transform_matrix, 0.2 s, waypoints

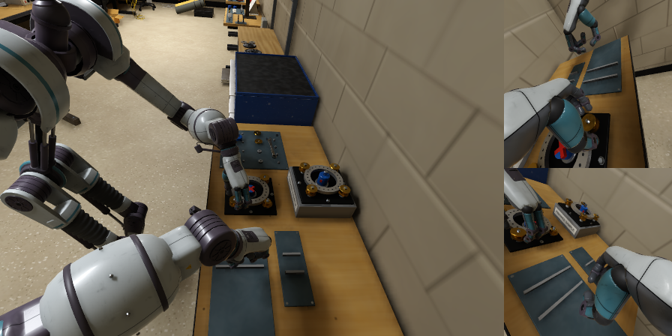R 607 -365 903, -1 1 -100, 91 42 -1, 10, tips 24 37 133, 26 79 135, 8 54 93. L 571 -96 853, 1 -1 -100, -54 84 -1, 55, tips 21 -20 153, 34 -95 154, 9 -96 154. Base. Camera 548 -707 1554, 9 74 -66, 100 -5 8
right matrix: -0.419 0.908 -0.012 0.607 0.908 0.419 0.005 -0.365 0.010 -0.009 -1.000 0.903; gripper: 0.010; thumb: 0.024 0.037 0.133; index: 0.026 0.079 0.135; middle: 0.008 0.054 0.093
left matrix: -0.842 -0.540 0.007 0.571 -0.540 0.842 -0.005 -0.096 -0.003 -0.008 -1.000 0.853; gripper: 0.055; thumb: 0.021 -0.020 0.153; index: 0.034 -0.095 0.154; middle: 0.009 -0.096 0.154
base: 0.000 0.000 0.000

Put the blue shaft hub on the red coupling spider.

right index: 0.026 0.080 0.135
left matrix: -0.842 -0.540 0.007 0.571 -0.540 0.842 -0.005 -0.096 -0.003 -0.008 -1.000 0.857
